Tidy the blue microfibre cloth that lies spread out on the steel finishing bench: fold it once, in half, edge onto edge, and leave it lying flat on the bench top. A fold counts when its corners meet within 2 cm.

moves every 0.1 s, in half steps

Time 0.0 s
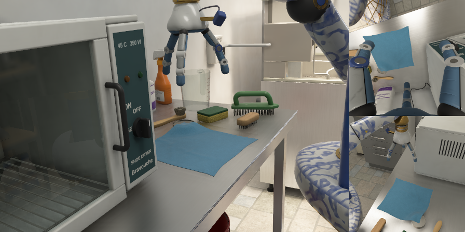C518 R508539443500600501403500478142t500418647i571541647m429541647e580506464

Rt500501500i499499500m501499500
Rt500502500i495497501m505497501
Rt500511504i481489506m519489506
Rt500512503i481489505m519489505
Rt500511503i481489504m519489504
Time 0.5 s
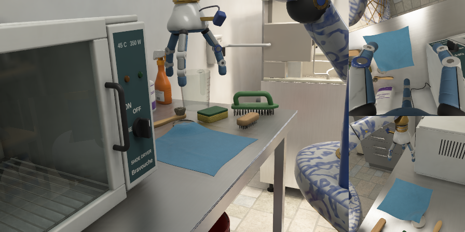C518 R508539443500600501403500478120t500427650i557533651m443533651e580506465

Rt500506501i481489502m519489502
Rt500506500i481489500m519489500
Rt500506500i485491499m515491499
Rt500507500i489494498m511494498
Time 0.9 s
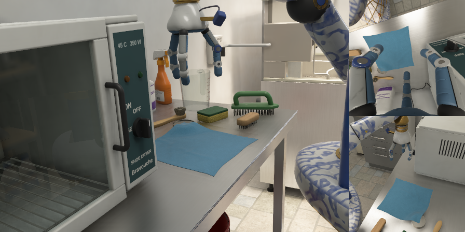C518 R508539443500600500403500478080t500436650i535520652m465520652e580506465

Rt500509499i492496497m508496497
Rt500510498i494496497m506496497
Rt500511498i494497497m506497497
Rt500510497i495497497m505497497
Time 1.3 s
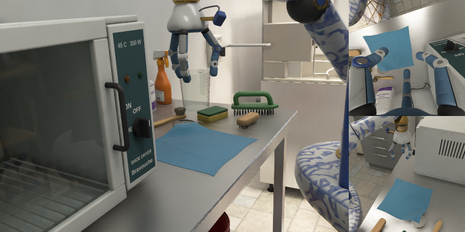C518 R508539443500600500403500478059t500448649i526515649m474515649e580506465

hold
R497500507500494500500
R493504516500486500500
R490508527500476500500
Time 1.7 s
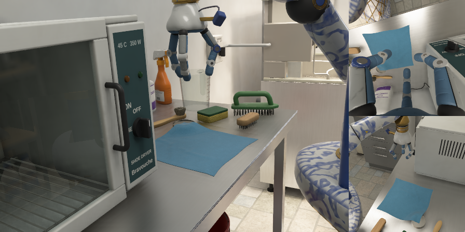C518 R507540445500600501404500473050t500455647i523513647m477513647e580506465

R487510534500468500500
R485512540500462500500
R485514540500462500500
R485516540502462500500
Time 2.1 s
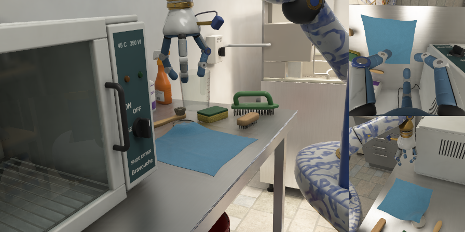C518 R504542453500600500414500449050t500455647i523513647m477513647e579506469

R485518540502462500500
R485518540502462500500
R484518539500462500500
R486520536500462500500
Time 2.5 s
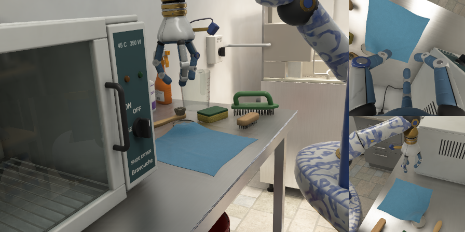C518 R501546461500600501433501426050t500455647i523513647m477513647e577508473

R484522539502462500500
R486522536502462500500
R486524536500462500500
R486524536500462500500
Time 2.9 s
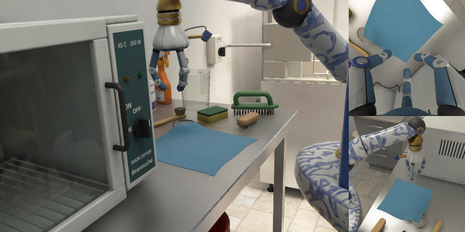C518 R498551469501600502457502410050t500455647i523513647m477513647e575509478

R487524534502462500500
R487526532502462502500
R487528534502462502500
R487530534500462500500
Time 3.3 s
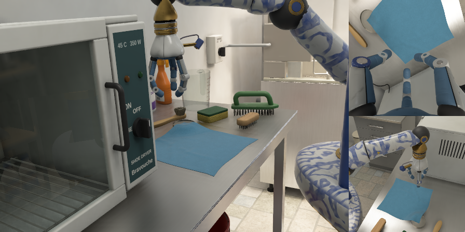C518 R495557477500600503485503401050t500455647i523513647m477513647e574510481

R488532529500462500500
R488530529502462502500
R490530529502462502500
R490534527500462500500
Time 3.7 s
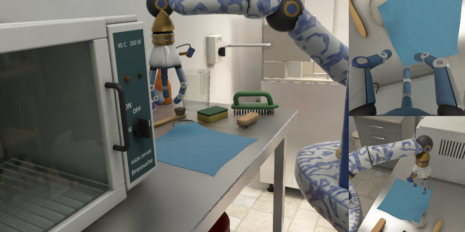C518 R492564483499600503514504401050t500455647i523513647m477513647e573512485

R490536527500464500500
R491536525502462502500
R491538523502462502500
R492538520500462502500
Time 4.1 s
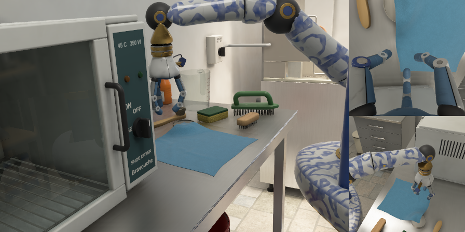C518 R490572489498600504542504409050t500455647i523513647m477513647e572514489

R492540520500462502500
R494540518500462502500
R495542513500462502500
R497538513500466502500
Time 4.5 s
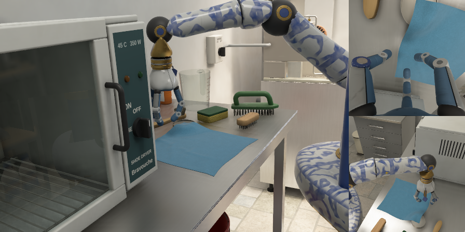C518 R489582493497600503566505425050t500455647i523513647m477513647e572515493

R498534509500470502500
R497528507500476500500
R499520504500484500500
R498510502500490502500
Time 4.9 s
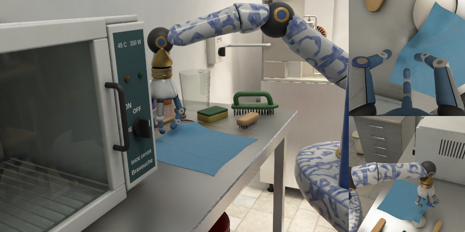C518 R488588494496600503579505439050t500455647i523513647m477513647e571516496

R500502500
hold
hold
R500502500
R495508503
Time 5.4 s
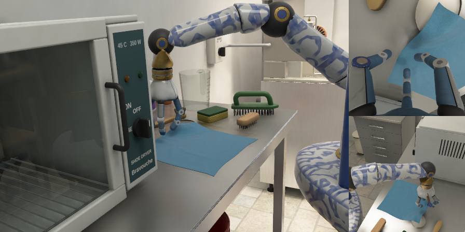C518 R488589494495600503580506440050t500455647i523513647m477513647e571516496

R491516504500500498500
R491518504
R492518502
R496514501
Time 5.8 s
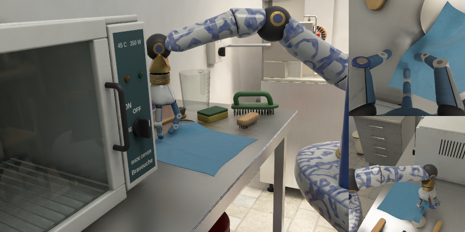C518 R486592495496600503580505440050t500455647i523513647m477513647e569519496

R498512500
R500508502
R500506500
R500504500
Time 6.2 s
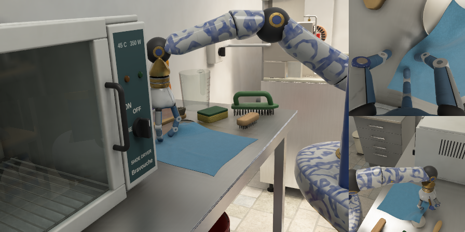C518 R486594495496600503580505440050t500455647i523513647m477513647e568520496

R500504500
hold
R500504500
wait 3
Ri494497500m506496500
hold
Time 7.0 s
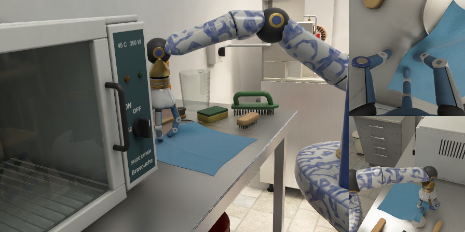C518 R486595495496600503580505440045t500455647i520512646m480511646e568520496

Rm505497500
hold
hold
hold
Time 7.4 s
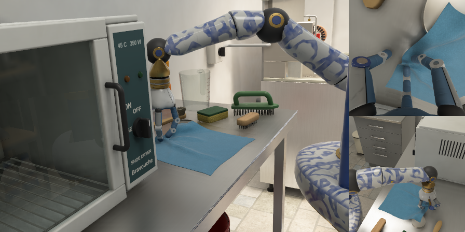C518 R486595495496600503580505440039t500455647i517510646m483509646e568520496

hold
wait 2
Rt500517501
Rt500514503
Rt500515502
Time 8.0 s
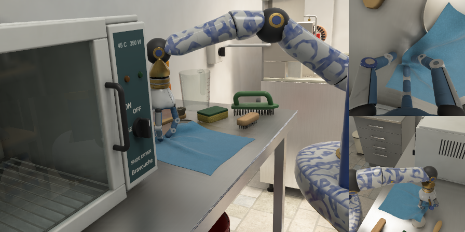C518 R486595495496600503580505440031t500468649i516510646m483509646e568520496

Rt500517499
Rt500520497
Rt500520495
Rt500513496
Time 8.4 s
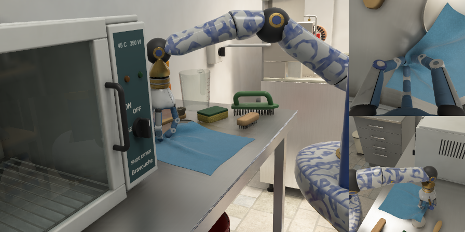C518 R486595495496600503580505440016t500490645i516510646m483509646e568520496

Rt500501500
Rt500494502
hold
Rt500496501
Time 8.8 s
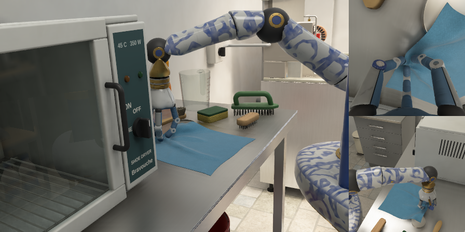C518 R486595495496600503580505440019t500486647i516510646m483509646e568520496

Rt500498500
R500500500t500503500i499499501m502499501
R500498500t500505500i497498501m504498501
R502496500m504498500
Rt500505500i495497500m505497500
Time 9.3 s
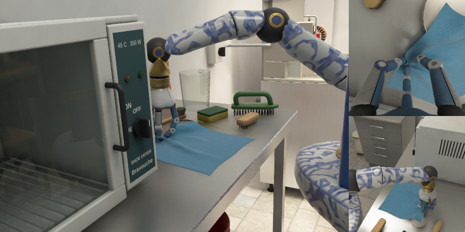C518 R486594495496600503580505440013t500489647i515508647m486508647e568520496

Rt500505500i495497500m505497500
Rt500505500i495497500m505497500
Rt500505500i495497500m506497500
Rt500506499i494497499m506497499
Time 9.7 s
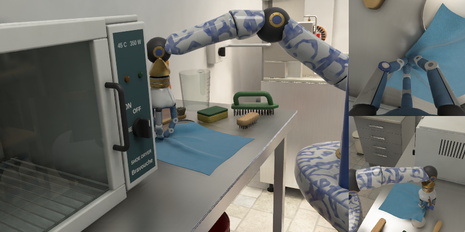C518 R486594495496600503580505440004t500494648i510506648m490505648e569520496

Rt500506499i493496499m507496499
Rt500503498i493495498m503498498
Rt500510495i489493493m512493493
Rt500522487i475485481m526485481
Rt500531478i465479467m536480468
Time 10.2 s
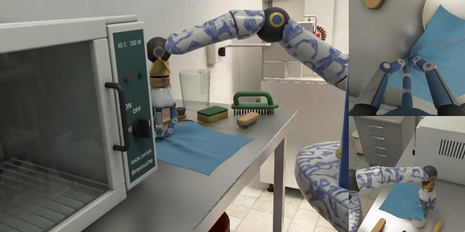C518 R486594495496600503580505440001t500494648i508506648m492505648e569519496

Rt500532476i464477464m537478464
Rm536477465
Ri464479465
Ri465484468m532475467
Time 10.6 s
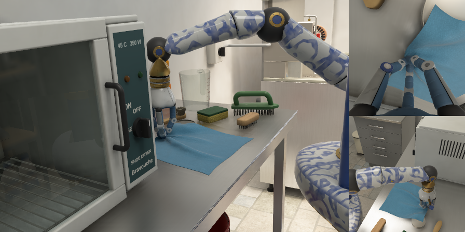C518 R486594495496600503580505440000t500496647i507499646m505508643e568520496

Rm523476472
Rt500523482i465492471m515480479
Rt500513489i476501482m505480487
Rt500511491i475500483m505479488
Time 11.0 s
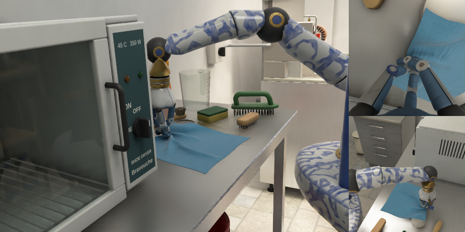C518 R486594495496600503580505440020t500516636i500484638m522507632e569520496

Ri473500480
hold
Ri472500478m505478488
hold
Rt500509492
Rm505478487
Rt500505494i480504487m498484494
Rt500488505i502517504m484495507
Rt500487505
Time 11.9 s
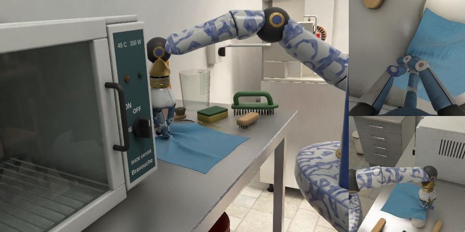C518 R486594495496600503580505440019t500515637i501485639m522506633e569520496

Rt500487505i503517505m483496508
Rt500487504i504518505m482496508
Rt500487503i504518505m482496508
Rt500488503i503518504m481496508
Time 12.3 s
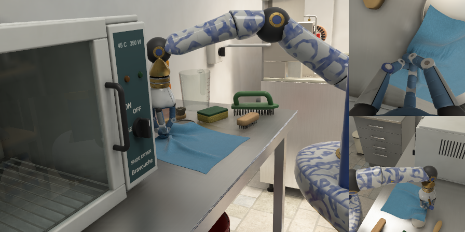C518 R486594495496600503580505440006t500504640i510491644m514508637e569520496

Rt500488503m481497507
Rt500488502i499509501m482499507
Rt500488502m486500505
Rt500487501
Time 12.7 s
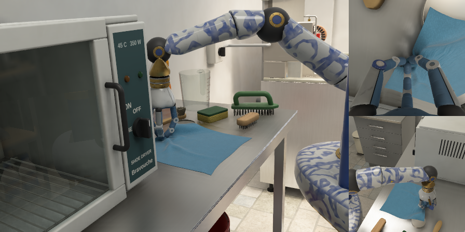C518 R486594495496600503580505440006t500489644i512506647m493506645e569520496

Rt500482502m497501501
Rt500480502
Rt500479501
Rt500485500
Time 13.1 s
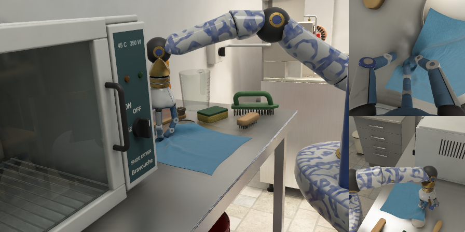C518 R486594495496600503580505440024t500467646i512507647m489506647e569520496

hold
R498500502
R497498503
R495496503
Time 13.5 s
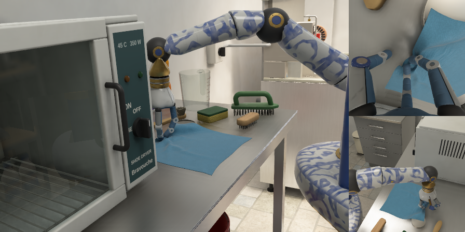C518 R486594495496600503580505440031t500455646i512507647m489507647e568520496

R495494503
R497490503
R498484502
R500484500
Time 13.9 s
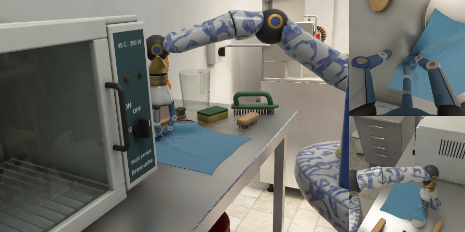C518 R485592496496600503580505440031t500455646i512507647m489507647e568520496

hold
hold
Ri502501500m498501500
Ri508505499m492505499
Ri509505500m491505500
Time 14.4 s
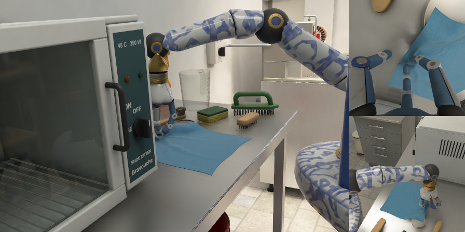C518 R485591496496600503580505440034t500455646i514508646m487508646e568520496

Ri509505500m490506500
hold
Ri503502500
hold
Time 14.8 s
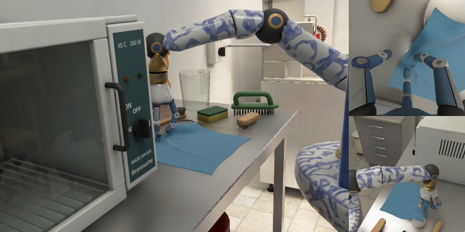C518 R485591496496600503580505440049t500455646i522513646m477513646e568520496

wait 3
Ri505503500m495502500
hold
Rm496502500
hold
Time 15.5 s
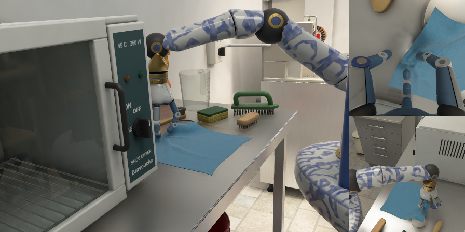C518 R485591496496600503580505440055t500455646i526515646m473515646e568520496

hold
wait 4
R498502498
R494506493502500502500
R491510490
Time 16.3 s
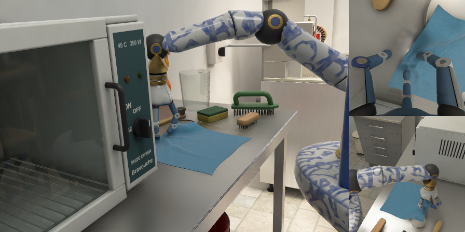C518 R484592495496600504580506440056t500455646i528516646m472516646e567521496

R491512488
R494510491
R497506495
R500504498
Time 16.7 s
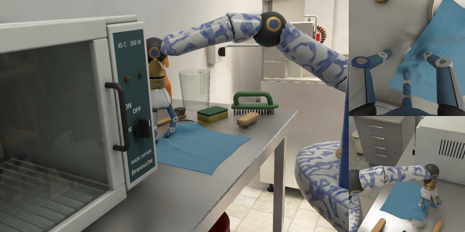C518 R482594493496600504580506440056t500455646i528516646m472516646e566522495

R500504500
R500502502
R500504502
hold
hold
